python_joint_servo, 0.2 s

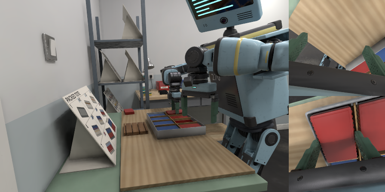R joints 89 35 -92 125 -105 90 -92, 331 -118 71, -1 -3 -100, -4 100 -3, 69. L joints 91 72 -75 124 -92 94 -96, 370 337 165, 0 -1 -100, 54 -84 1, 110. Torso joints 489. Base. Camera 610 909 344, -8 -98 -16, -99 9 -5
right.servo_j([1.556, 0.615, -1.603, 2.185, -1.841, 1.574, -1.609])
right.gripper.move(0.069)
left.servo_j([1.588, 1.257, -1.302, 2.169, -1.599, 1.645, -1.671])
left.gripper.move(0.110)
torso.move(0.489)
base.move(0.000, 0.000, 0.000)

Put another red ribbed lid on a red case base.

right.servo_j([1.551, 0.622, -1.603, 2.192, -1.857, 1.561, -1.608])
right.gripper.move(0.061)
